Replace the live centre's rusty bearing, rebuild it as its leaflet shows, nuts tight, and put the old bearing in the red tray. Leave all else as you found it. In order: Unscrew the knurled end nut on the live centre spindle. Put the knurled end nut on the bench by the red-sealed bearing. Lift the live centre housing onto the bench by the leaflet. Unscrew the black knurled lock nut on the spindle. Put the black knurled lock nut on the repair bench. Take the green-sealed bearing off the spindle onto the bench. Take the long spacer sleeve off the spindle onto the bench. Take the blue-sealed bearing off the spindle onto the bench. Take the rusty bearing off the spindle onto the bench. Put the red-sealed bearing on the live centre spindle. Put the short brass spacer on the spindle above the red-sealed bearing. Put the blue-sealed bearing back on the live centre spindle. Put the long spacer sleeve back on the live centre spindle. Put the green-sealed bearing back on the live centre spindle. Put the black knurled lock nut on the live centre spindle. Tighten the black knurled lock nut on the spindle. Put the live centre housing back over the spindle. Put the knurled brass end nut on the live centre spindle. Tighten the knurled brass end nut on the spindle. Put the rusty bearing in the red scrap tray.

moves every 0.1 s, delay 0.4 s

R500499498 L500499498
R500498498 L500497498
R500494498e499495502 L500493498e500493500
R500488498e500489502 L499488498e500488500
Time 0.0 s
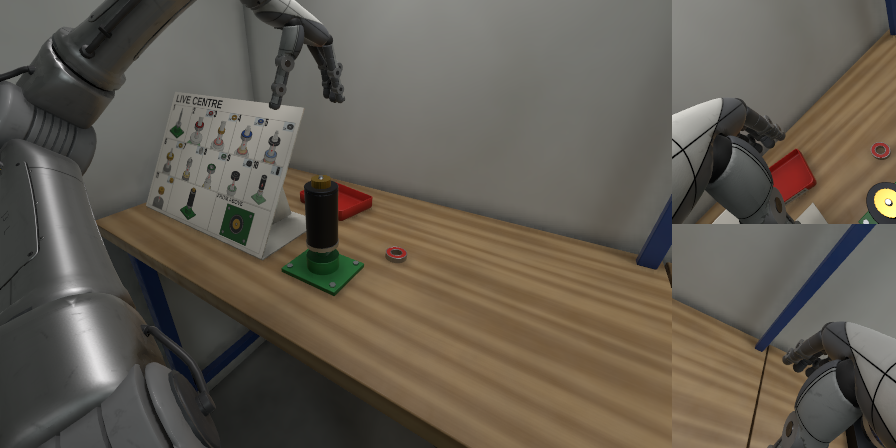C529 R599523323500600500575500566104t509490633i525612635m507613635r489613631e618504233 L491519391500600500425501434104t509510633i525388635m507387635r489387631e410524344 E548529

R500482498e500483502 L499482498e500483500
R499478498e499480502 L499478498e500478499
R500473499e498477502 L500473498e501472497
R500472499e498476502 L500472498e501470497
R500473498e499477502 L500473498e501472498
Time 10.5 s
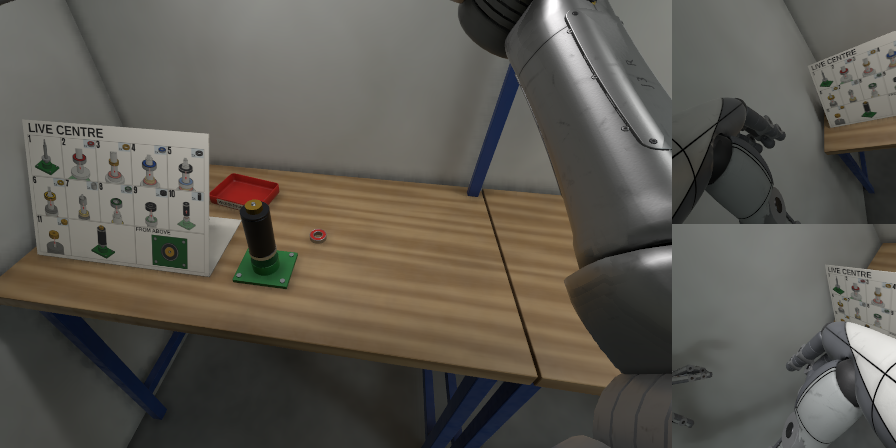C541 R417497323431506428443556560071t509490633i517607636m507547580r490543572e550509345 L345515279500600501534500406104t509510633i525388635m507387635r489387631e359519187 E480541

R500498549425518509500
R497508530427512506500
R494515516430509505500
R494522508432508505500e490495498
R495529504434508504500e490494498
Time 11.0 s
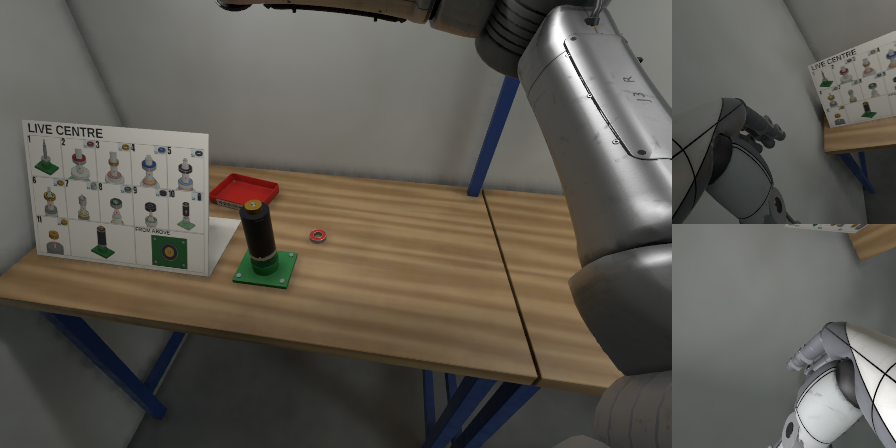C541 R415482354422437499437578497071t509490633i517607636m507547580r490543572e555514347 L345515279500600500534500406104t509510633i525388635m507387635r489387631e359520186 E480541

R497534502436509504500e491495498
R498539498438511503500e490495498
R499542494439513503500e490494497
R501543490442514503500e491494497
R504544488445516502500e492494497
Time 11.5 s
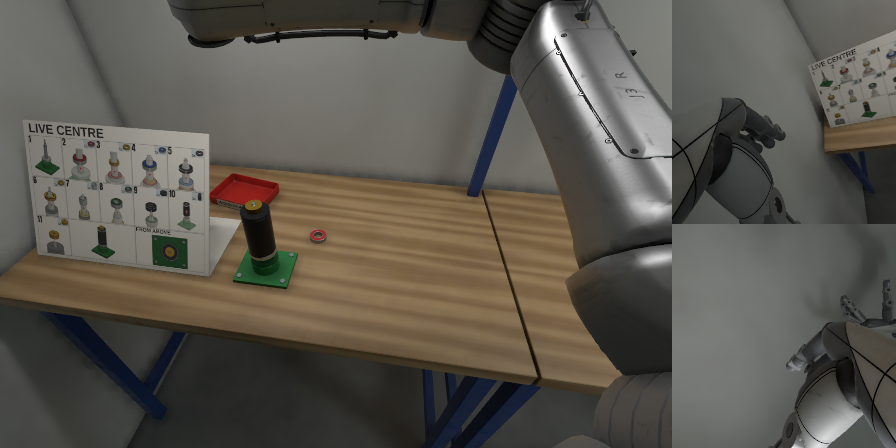C541 R412496362431478569428527437071t509490633i517607636m507547580r490543572e551512347 L345515279500600501534500406104t509510633i525388635m507387635r489387631e359520187 E480541

R508542487448519501500e493494497
R512542490452522501500e494494497
R518542496455525501500e498496498
R526541504459529501500e503498499
R535539512463533500500e508501501
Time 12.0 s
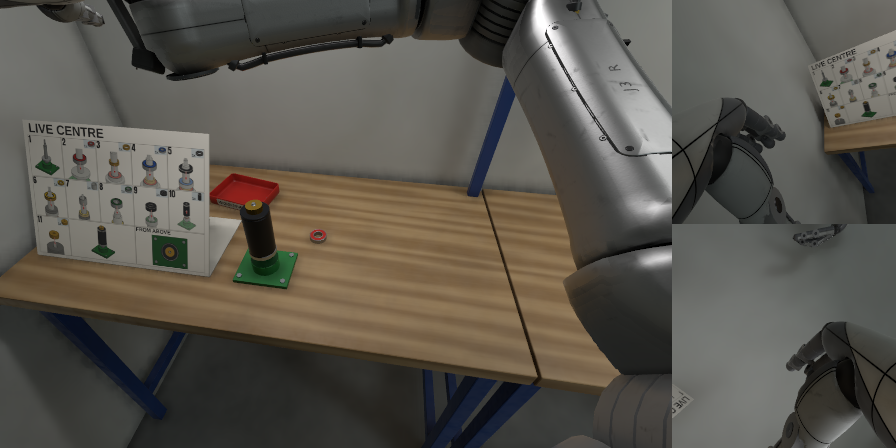C541 R414522358451553569413467464071t509490633i517607636m507547580r490543572e548510346 L345515279500600500534500406104t509510633i525388635m507387635r489387631e359520187 E480541

R543538518467536498500e511501501
R549537521471536497500
R551534519476535496500
R550530516480533496500
R546526512484529495500
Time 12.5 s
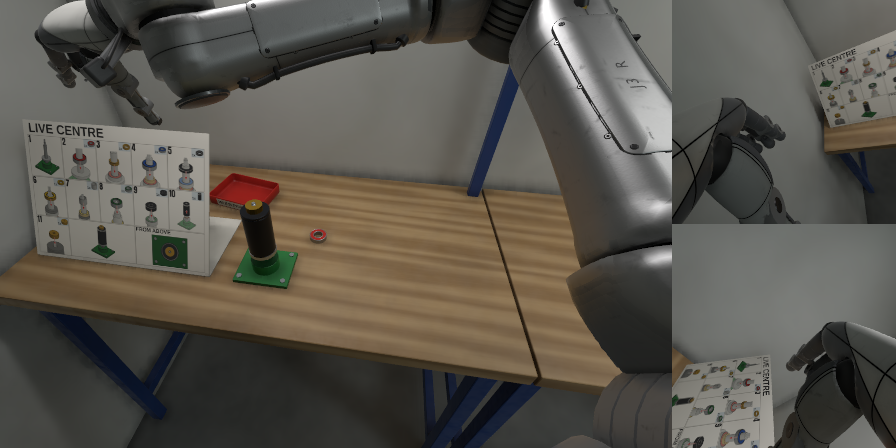C541 R429545361478591534415465540071t509490633i517607636m507547580r490543572e551510346 L345515279500600500534500406104t509510633i525388635m507387635r489387631e359519187 E480541

R540521509488525495500
R533516506491521496500
R526512503493516497500
R519508502496511497500
R512503501498506498500
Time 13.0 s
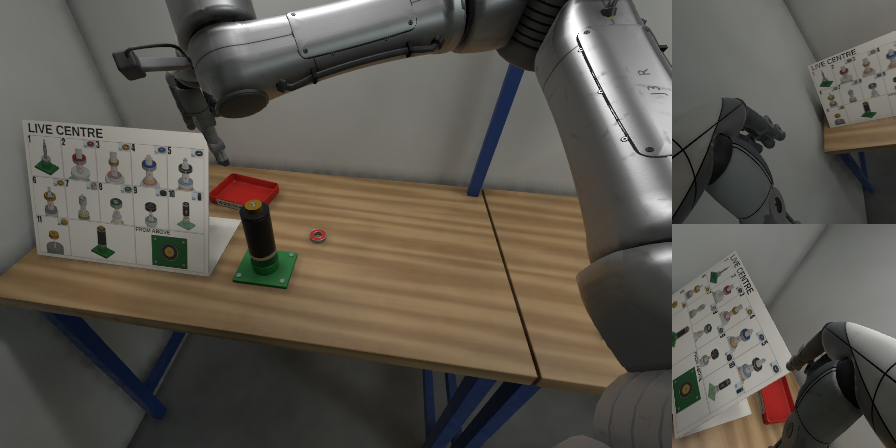C541 R453561367495600507450491586071t509490633i517607636m507547580r490543572e559512346 L345515279500600501534500406104t509510633i525388635m507387635r489387631e359520187 E480541

hold
hold
hold
hold
hold
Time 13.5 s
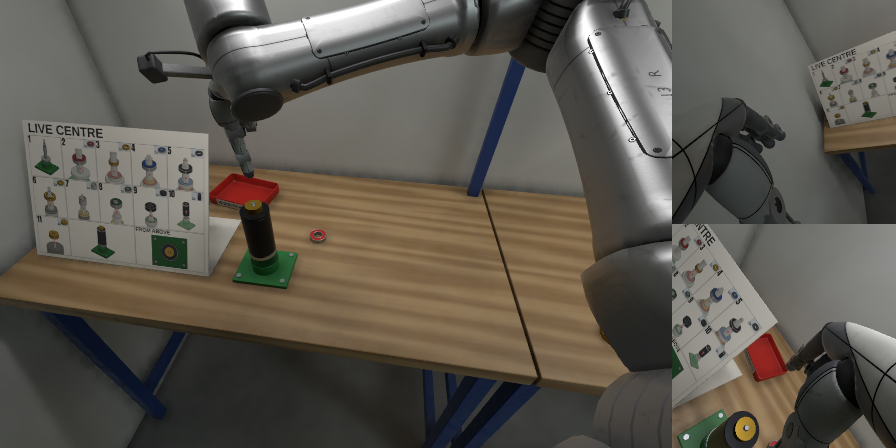C541 R461566368499600500466499594071t509490633i517607636m507547580r490543572e562512346 L344515279500600501534500406104t509510633i525388635m507387635r489387631e359520187 E480541

hold
R503498499
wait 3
R501509499t501504501i500501500
R501519499t501507501i500498500
R501524500t502509501i500494500
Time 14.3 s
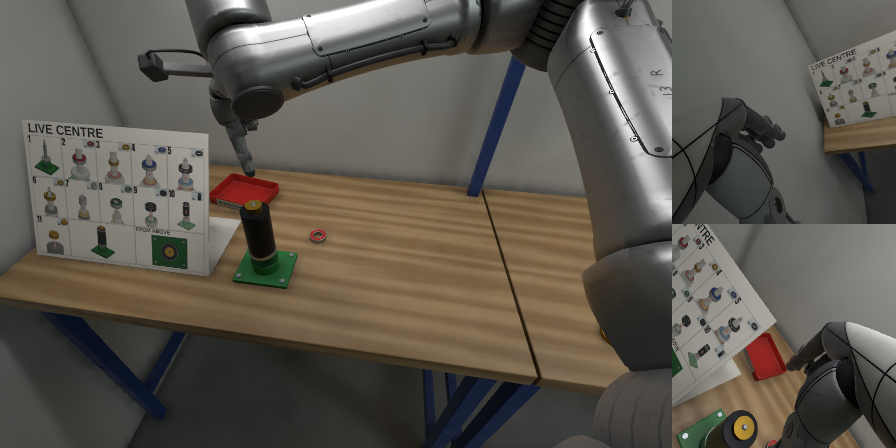C541 R462565368500600501466499594071t509490633i517607636m507547580r490543572e562512346 L344515279500600500534500406104t509510633i525388635m507387635r489387631e359520187 E480541

R502522500t502510500i500491500
R502514500t502510500i500491500
R501505499500500500500t502509500i500491500
Rt500505500i500495500r500500499
Rt501523498i501477498m500500497r500500497
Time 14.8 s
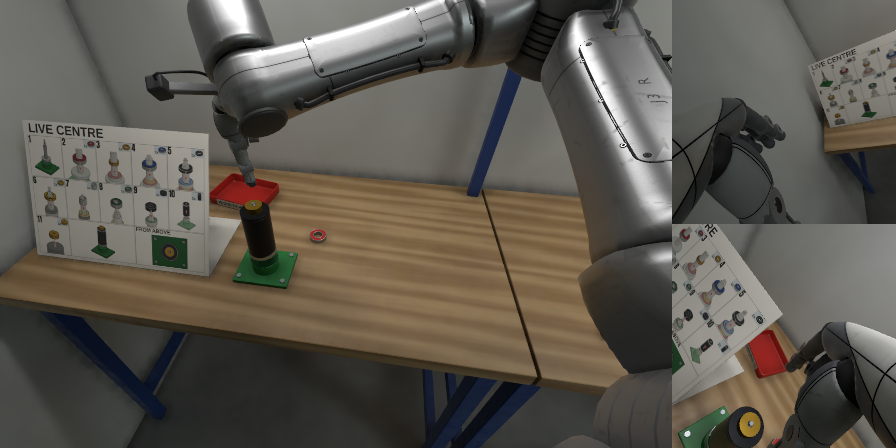C541 R461572368500600501466499594060t510499634i517602636m507547580r490543572e561517348 L344515279500600500534500406104t509510633i525388635m507387635r489387631e359520187 E480541

Rt500500499i500501500m500501500r500501500
R502499500500502500500t500498500i500503500m500500501r500500501
R503500500500509500500t499496501i499505500
R503502499500517500500t500510499i500486498m500500499r500500499
R502504499500528500500t502528495i502469494m500500497r500500497
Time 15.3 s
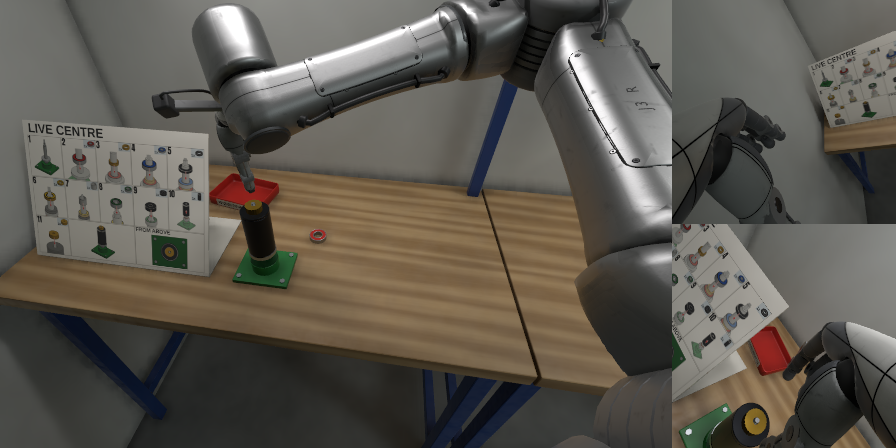C541 R461575368500600500466500594030t513519634i517582635m507547579r490543570e561517348 L344515279500600501534501406104t509510633i525388635m507387635r489387631e359520187 E480541

R502506500500538500500t500499500i500502500m500500501r499500500e463495499
R502507500500544500500t499493501i499511502m500500502r500500501e456495497
R502507500500546499500t498486502i499517502r500500502e453491493
R502508499500547498500e449477484
R503507499500548498500e446466475
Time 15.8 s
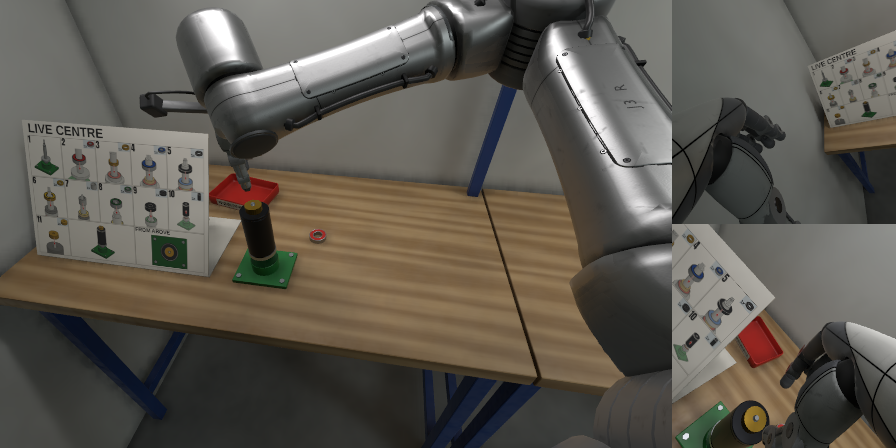C541 R462577369499600500503500600013t515529632i517569633m507547579r489543569e552516348 L344515279500600500534500406104t509510633i525388635m507387635r489387631e359520187 E480541

R503505499501548499500e445466470
R503505500501548499500e446473468
R504506501500547499500e446482468
R504508501500546499500e450494472
R503513500501540500500e457506480
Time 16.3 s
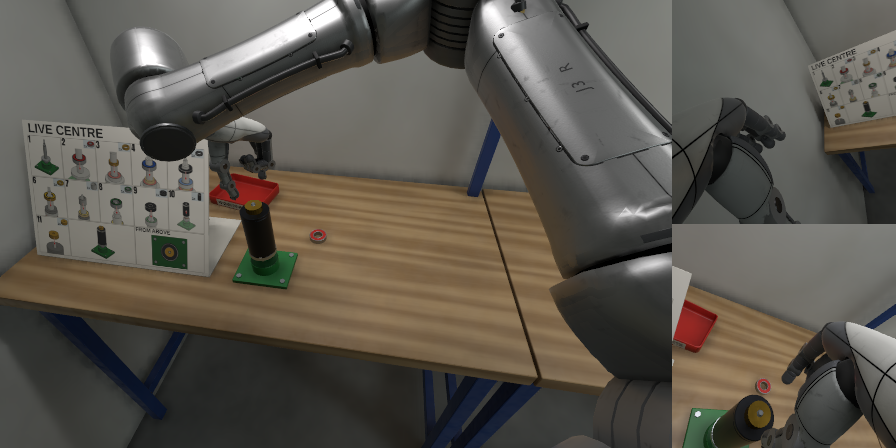C541 R463581369500600499571500571035t513516634i516586635m507547581r489543571e528504339 L345515279500600500534500406104t509510633i525388635m507387635r489387631e359519187 E480541

R502518500501533500500e466516490
R502520500500525500500e472519494
R502517500500518500500e475515492
R502510499500510500500e482510493
hold
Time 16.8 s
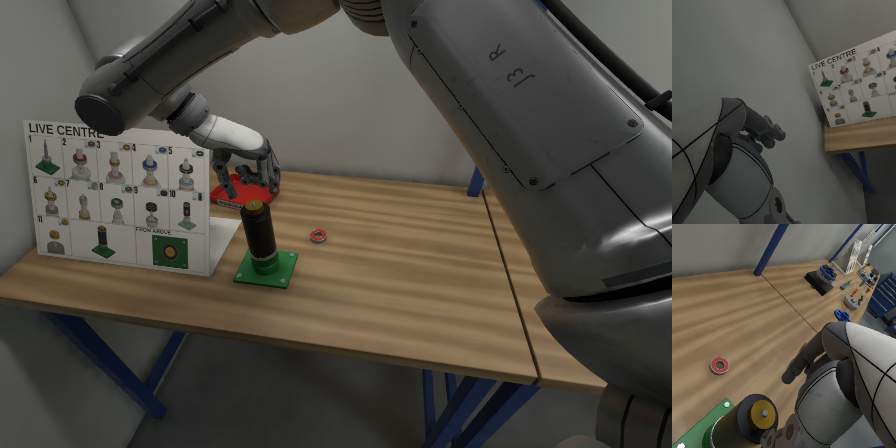C541 R464587369500600500600500501035t513516634i516586635m507547581r489543571e507501328 L345515279500600500534500406104t509510633i525388635m507387635r489387631e359519187 E480541

R502499499
hold
Rt501504500i500499500
R500499499t501507500i500495500
R498499498t502510500i500492500
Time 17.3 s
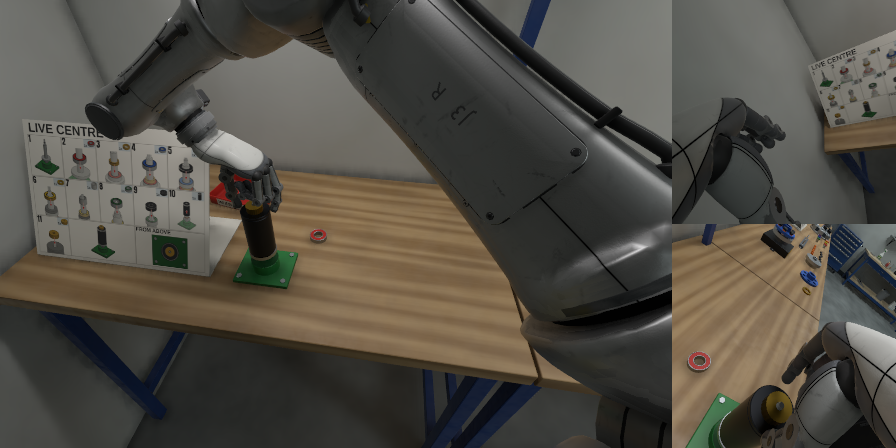C541 R464593369501600500598499478035t513516634i516586635m507547581r489543571e501504325 L345515279500600501534500406104t509510633i525388635m507387635r489387631e359519187 E480541

Rt502510500i500490500
Rt502509500i500489500
R502499499t501509500i500489500
Rt500499500i500494500
Rt500510497i501491497m500500498r500500499
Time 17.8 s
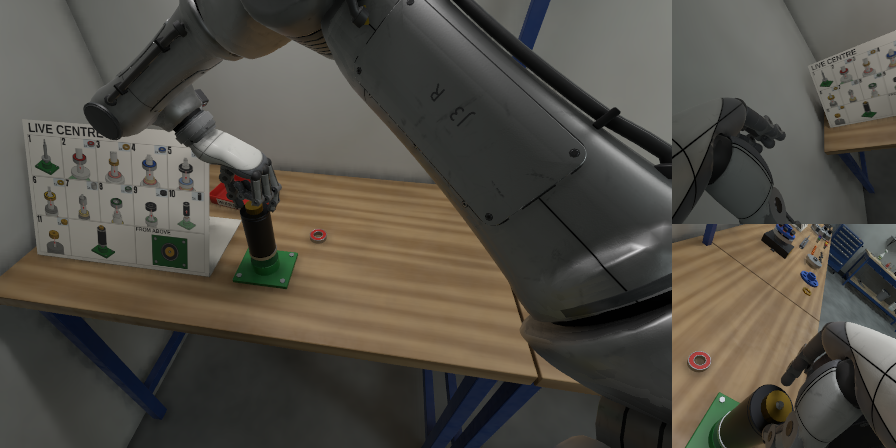C541 R464593369501600500598499479023t514524634i516580635m507547581r489543571e500505325 L345515279500600500534500406104t509510633i525388635m507387635r489387631e359519187 E480541

Rt503526491i504477491m500500496r500500497
Rt505540482i507465483
R502499500500499500500t504539483m500500497r500500497
R502498500500494500500t505541482i507463482m500500497r500500497
R502498500500488500500t504540482m500500497r500500497
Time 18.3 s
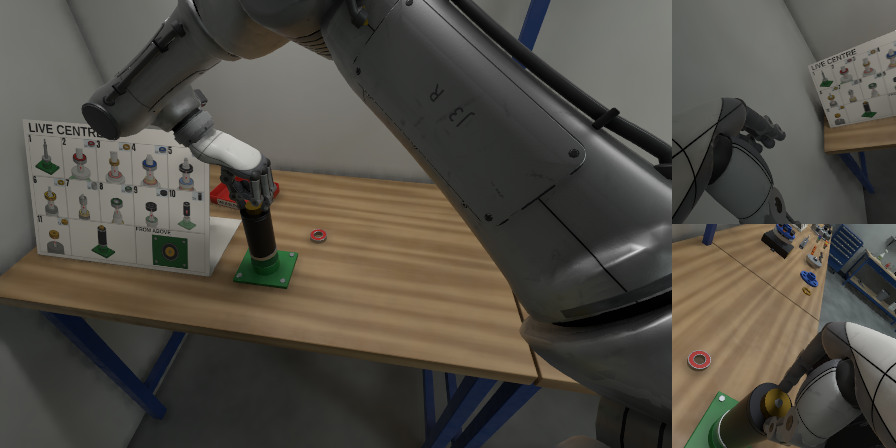C541 R464593369500600500598499479015t515528634i516571635m507547579r489543571e500505325 L345514279500600501534500406104t509510633i525388635m507387635r489387631e359519187 E480541

R502499500500482500500t504540482m500500497r500500497
R502498500501477501500t505540482m500500497r500501497
R502498501501472501500t505540482m500500497r500501497e505484493
R501499501500467500500t505540482m500500497r500501497
R501498501500462500500t505540482m500500497r500501498
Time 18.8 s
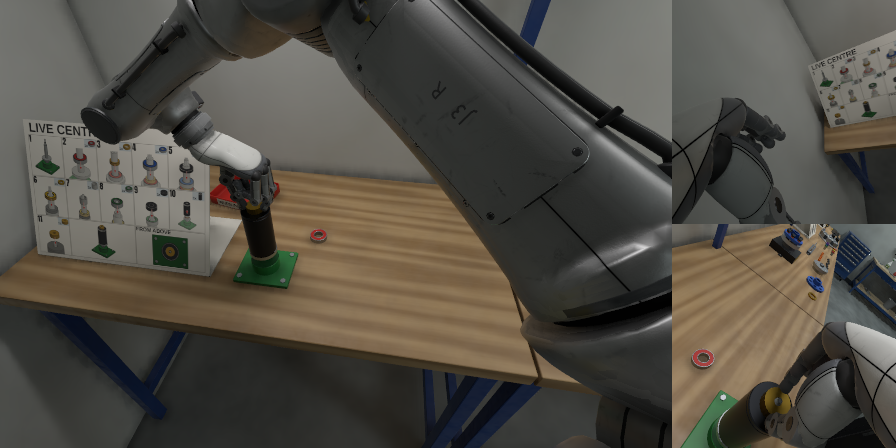C541 R464593369501600499599499490012t515530634i516570635m507547574r489543566e501503324 L345515279500600501534500406104t509510633i525388635m507387635r489387631e359519187 E480541

R501498501500457501500t504540482m500501497
R501498501501452501500t504540482r500502499e524474496
R501498501501447501500t504540482
R500498500500444501500t504540482e546485513
R500499500499443501500t504540482e565502531
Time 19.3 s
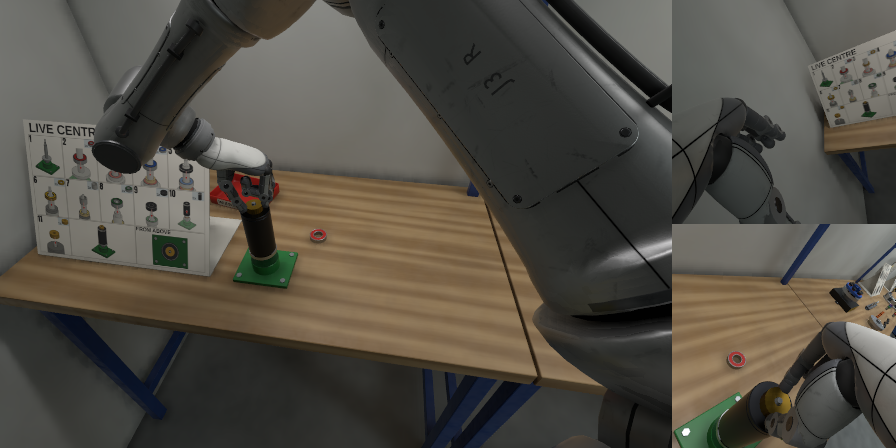C541 R463593369501600499589499545012t515531634i516571635m507547569r489545561e507492322 L345514279500600501534500406104t509510633i525388635m507387635r489387631e359519187 E480541

R500499500500443502500t504540482
R500498499500443502500t504539482e560507522
R499498498500444502500t504540482
R499499498499444501500t504540482e550512515
R500498498499443501500t504539482
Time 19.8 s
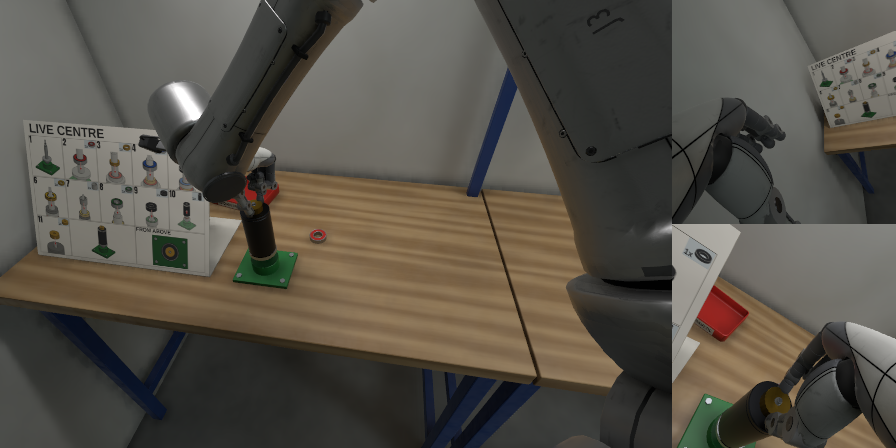C541 R463593369502600500514500599013t515531634i516570635m507548568r489547560e532487330 L345515279500600501534500406104t509510633i525388635m507387635r489387631e359519187 E480541

R500498497499445502500t504539482e519502502
R500499497499454502500t504539482
R500499496499465501500t504539483
R499498497499470501500t503539483e478494495
R499498496499469501500t503539483e485506503
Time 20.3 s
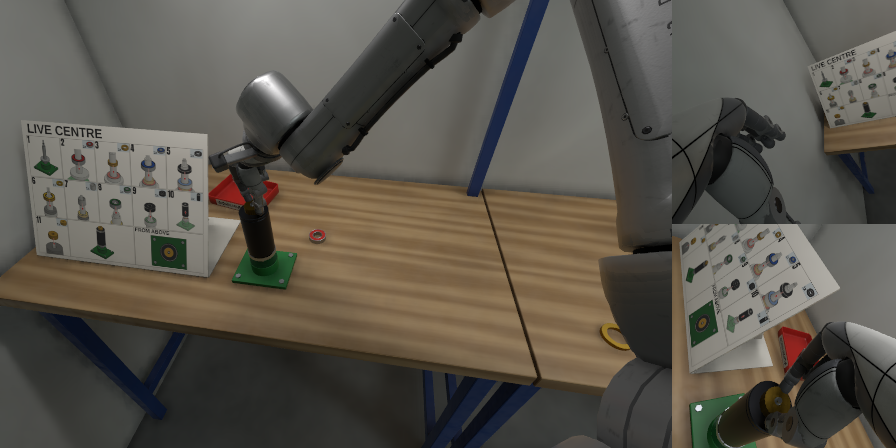C541 R462593369501600501424500565012t515531634i516571635m507548568r489547560e553490334 L344515278500600501534500406104t509510633i525388635m507387635r489387631e358520186 E480541

R500498496499459500500t504539482e492522515
R500498495499450500500t504540482e495537524
R501498495498445499500t504540482e493549530
R501498495498444499500t504540482e487558530
R502498495499444499500t504540482e476560526
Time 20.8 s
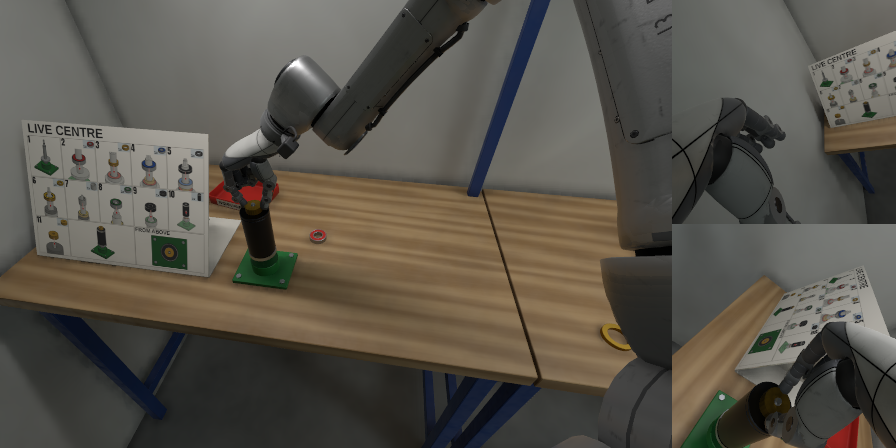C541 R462593369499600501400499505013t515530634i516570635m507548568r489547560e548491334 L344515278500600501534500406104t509510633i525388635m507387635r489387631e359520186 E480541

R503498496499444499500t504540482
R503499496499444499500t503540482
R503499496499444499500t503539482
R503499497499444499500t503540482
R503499498500449498500t503540482
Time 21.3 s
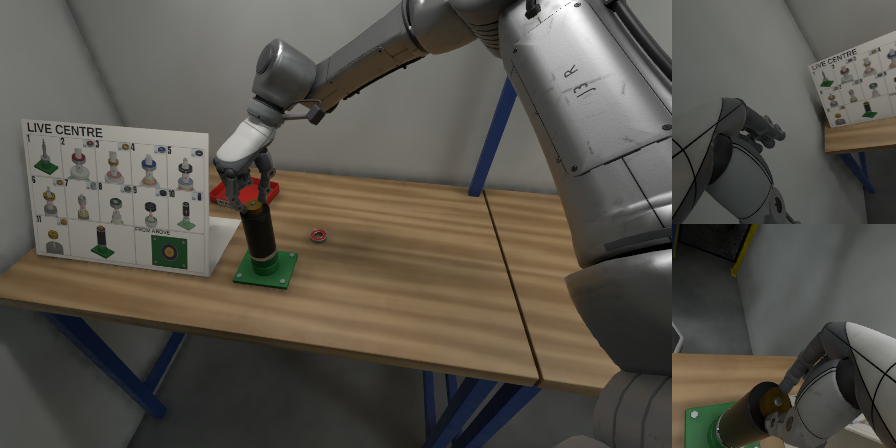C541 R463592368499600501440500420013t515531634i516571635m507548568r489547560e541515346 L345515278500600501534500406104t509510633i525388635m507387635r489387631e359520186 E480541

R503499498500468498500t503540482
Rt503540482
Rt503540482
Rt503540482
R503499499500500500500t503540482
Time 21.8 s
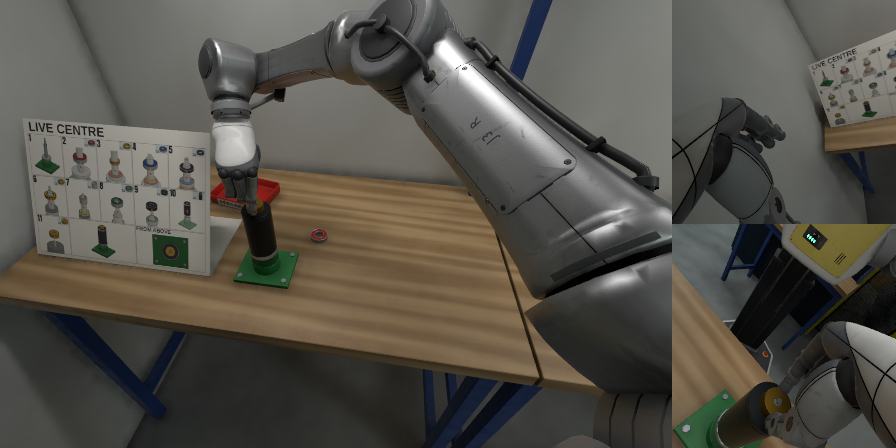C541 R463592368499600499530500405013t515530634i516570635m507548568r489547560e519525344 L345515278500600500534500406104t509510633i525388635m507387635r489387631e360519186 E480541

Rt503540482
Rt503540482
Rt503540482
Rt502533487i506470487
R503499499501503500500t500513497i502488497
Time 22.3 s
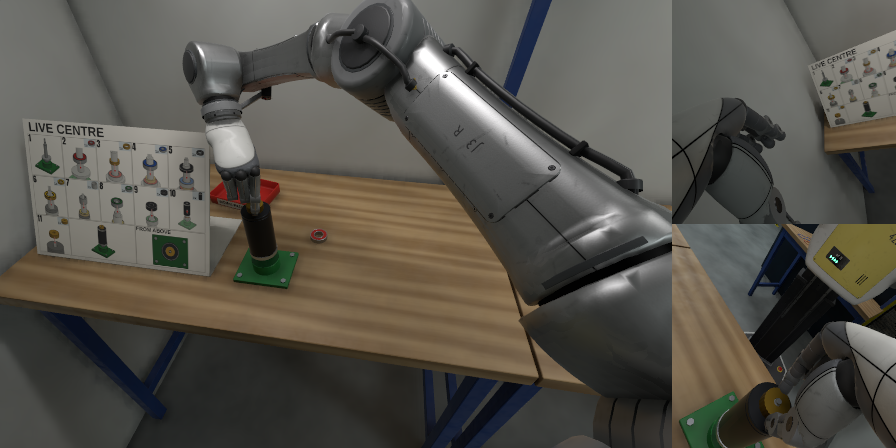C541 R463592368500600499535499406013t515530634i516570635m507548568r489547560e518525343 L345515278500600500534500406104t509510633i525388635m507387635r489387631e360519186 E480541

R503499499501505500500t500499500i501500500
R503499499500509500500i500501500
R502500499500514500500
R501500499500524500500t500501500i500501500
R500500499500534500500t500499500i500502500
R500499499500545501500t499494499i500507500m500499503r500499503
R500499499501553501500m500499507r500498506e548481506
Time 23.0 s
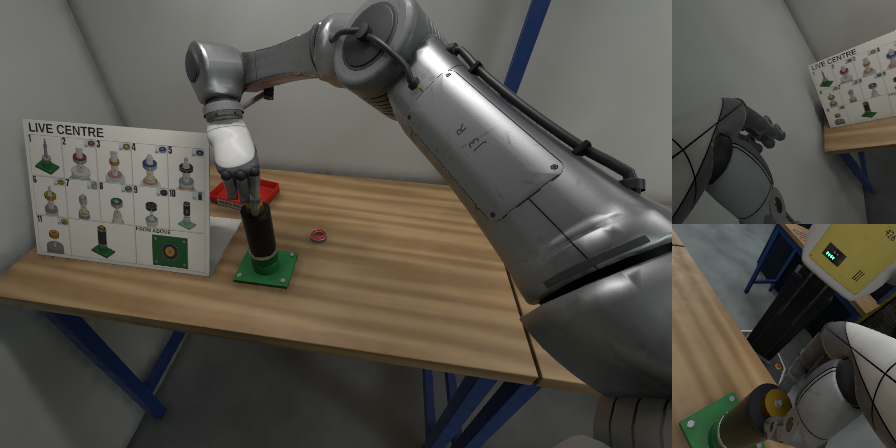C541 R464592368500600499527499404017t515527634i516572635m507548568r489547560e520525344 L345514279500600501534500406104t509510633i525388635m507387635r489387631e359519187 E480541

R500498499500558501500t500497500i500506500m500498508r500497507
R500497498500559502500i500501500m499500507r500498506
R500497499500558502500m499500505r500499504
R499497499500558502500i500498500m500501504r500500503e537470489
R499498499500558502500t500501500
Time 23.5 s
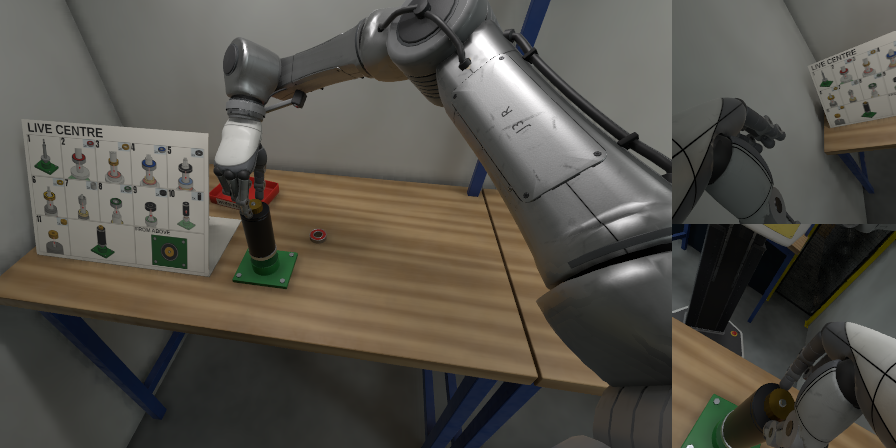C541 R463593368501600500458501409025t514522633i516579635m507547573r489545565e540517347 L345514278500600501534500406104t509510633i525388635m507387635r489387631e359520186 E480541

R499497499500559502500
R499498499500559502500
R498497499501556502500
R495494500501541503500
R500496501502524501500e483482485
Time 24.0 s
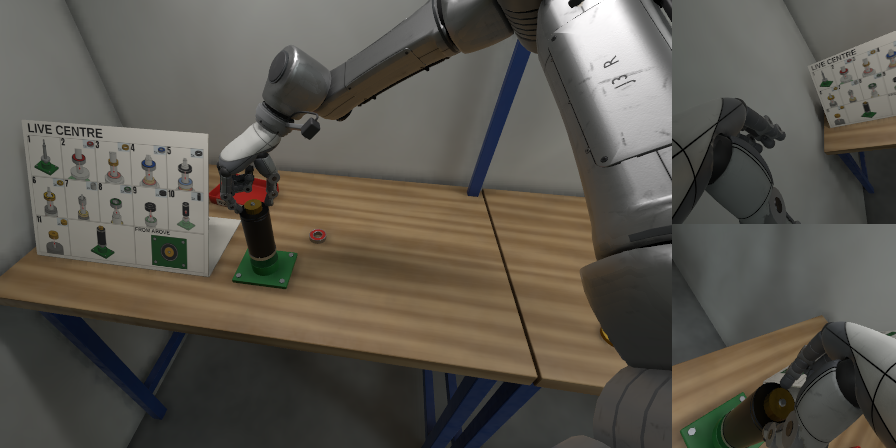C541 R463593368501600499401501488024t514523634i516579635m507547580r489543571e556500341 L344515278500600500534500406104t509510633i525388635m507387635r489387631e358520186 E480541

R505501502501515499500e494494495
R509504501501513497500e496498498
R505501500501512499500
R501499500501511500500
R500499500501511500500
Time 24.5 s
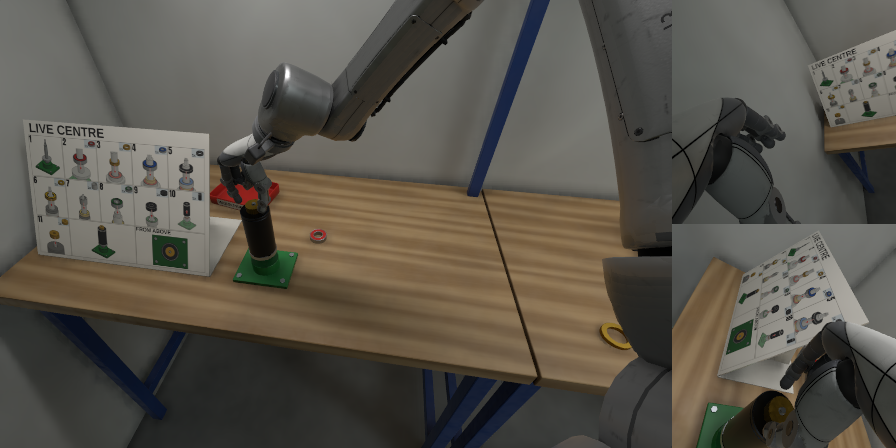C541 R461592368498600499416499554024t514523634i516578635m507547580r489544571e549486331 L345515279500600500534500406104t509510633i525388635m507387635r489387631e359519187 E480541

R500499499500510499500e493500499
R501499499500510500500
R503500499500510500500
R502499500501513500500e493501501
R500499500501527500500e489507505
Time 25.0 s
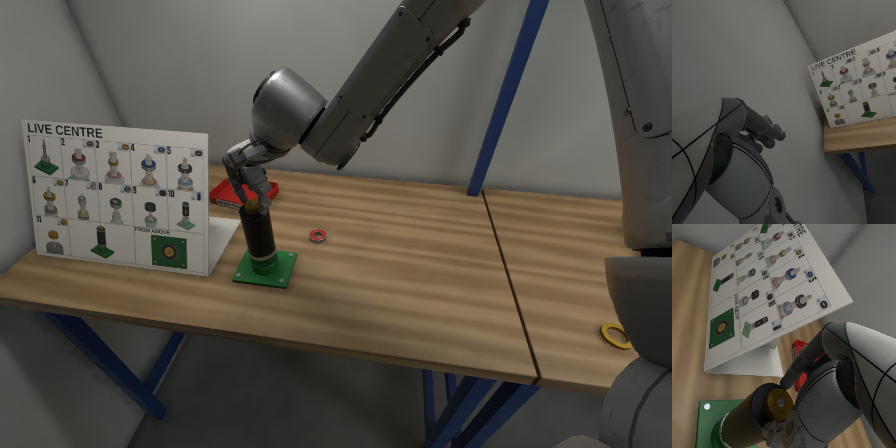C541 R462592369499600500429500570024t514523634i516578635m507547580r489544571e546485330 L344514279500600501534500406104t509510633i525388635m507387635r489387631e359519187 E480541

R500499500500544500500e482514509
R501500499500554499500
R502500498500557499500
R501499498501557499500
R501499498501557498500
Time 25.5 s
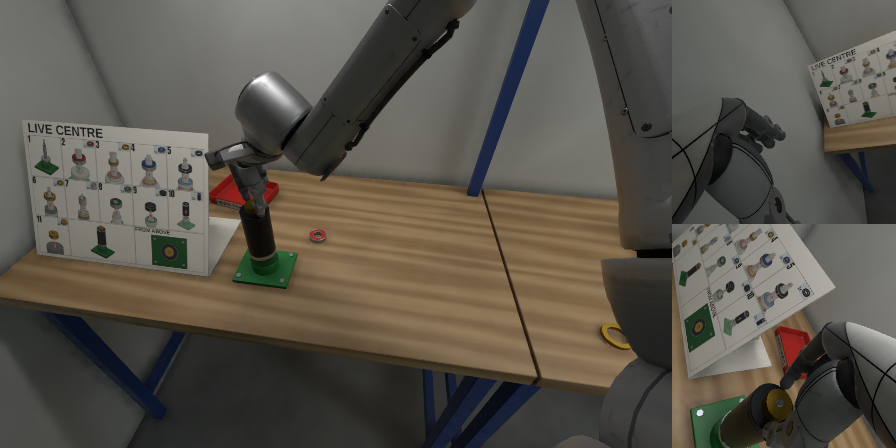C541 R462592369499600500456500590024t514523634i516578635m507547580r489544571e543488332 L344514279500600501534500406104t509510633i525388635m507387635r489387631e359519187 E480541

R501499499500557498500
R501500499500557499500e452521493
R501500499500557499500
R501499499500557499500e459528495
R501499499499557499500
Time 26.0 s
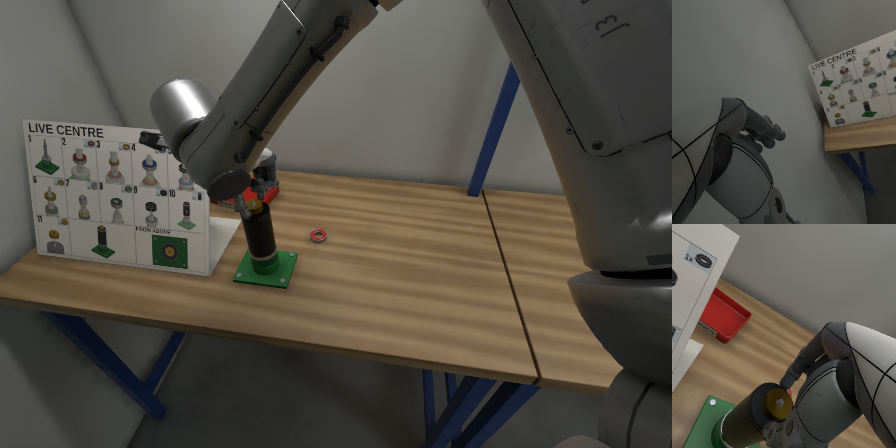C541 R463593369499600500552500586024t514523634i516578635m507547580r489544571e520491327 L345515279500600501534500406104t509510633i525388635m507387635r489387631e359519187 E480541

R500499499500554499500e469532499
R501500499500536499500e476523497
R500499500500515499500
hold
hold
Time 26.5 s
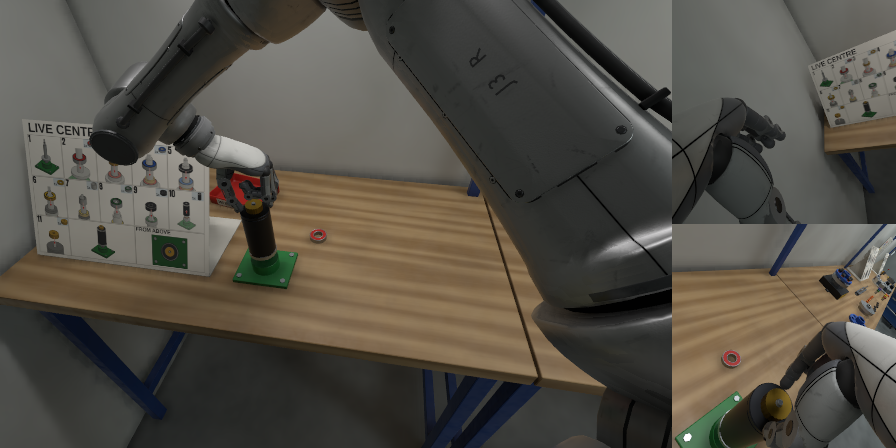C541 R464592369500600500600500502024t514523634i516578635m507547580r489544571e503503326 L345515279500600501534500406104t509510633i525388635m507387635r489387631e359519187 E480541

Rt500501500
R502500500t501504500i500497500
Rt501507500i500493500
Rt501510500i500490500
Rt500502500i500499500
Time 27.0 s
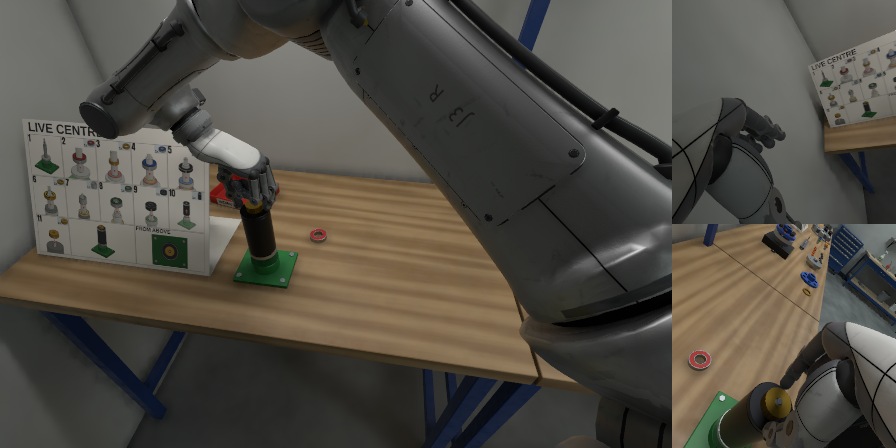C541 R463592369501600500598499479024t514523634i516578635m507547580r489544571e500505325 L345514279500600501534501406104t509510633i525388635m507387635r489387631e359519187 E480541

Rt500507498i501494498m500500498r500500498
Rt501513496i502488496m500500496r500500497
Rt501516495i502486496r500500497
Rt501516495i502485496m500500497r500500497
R502498499500493501500t501516496m500500497r500500497
R502498499500485501500t501515496m500500497r500500497
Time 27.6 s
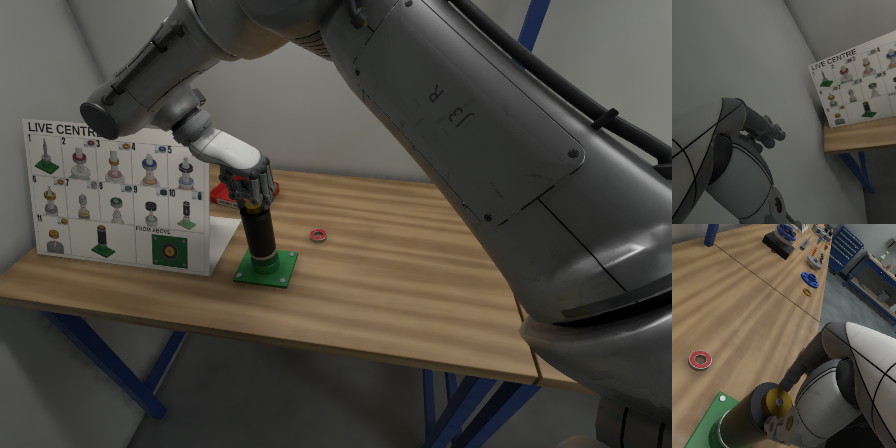C541 R463592369501600500598499479015t515529634i517573635m507547579r489544570e500505325 L345514279500600501534500406104t509510633i525388635m507387635r489387631e359519187 E480541

R502498499500475500500t501515496m500500497r500501497
R502499499500466500500t501516496m500500497r500501497e505481491
R502499500501455500500t501516496m500500497r500501497
R502498500501448501500t501516496m500500497
R502498500500445501500t501516496m500500497r500501498
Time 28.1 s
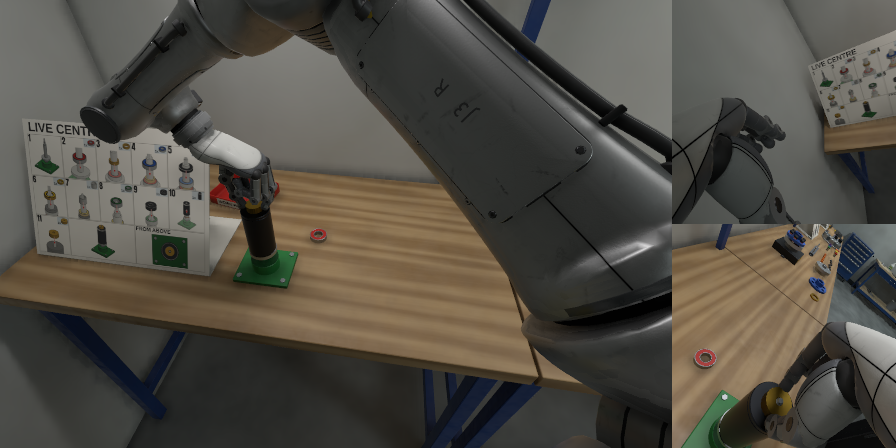C541 R463593369500600500600500493014t515530634i516572635m507548573r489544565e502502324 L345514279500600500534500406104t509510633i525388635m507387635r489387631e359519187 E480541

R502498501500444501500t501515496m500501498
R501499500500444501500t501516496r499502499e545484512
R501499499500443501500t501516495e558497525
R501499499500443501500t501516495e568509533
R500499499500444502500t501515496e571518533
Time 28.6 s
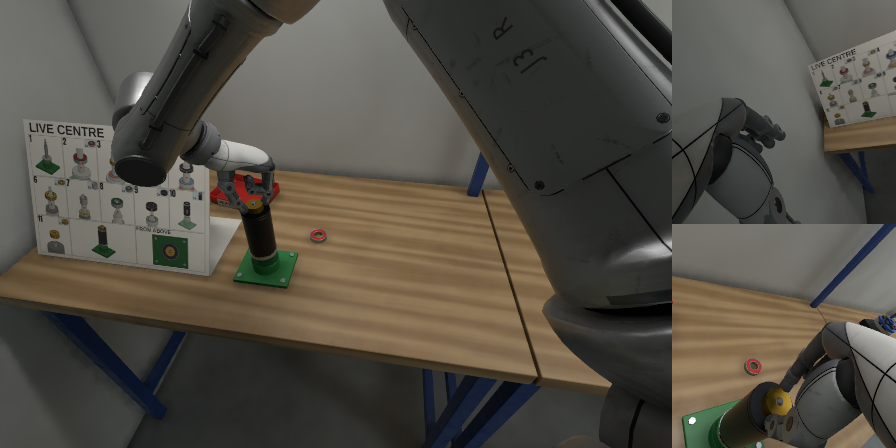C541 R463593369501600500570499571014t515530634i516572635m507548569r489545561e513488322 L345514279500600501534500406104t509510633i525388635m507387635r489387631e359519187 E480541

R500498499499444502500t500515496e570525530
R500498499499444502500t500515496
R500499499499444502500t500514496i503484496e543513510
R501499498499445502500t500515496e517496497
R501499498499459502500t500515496
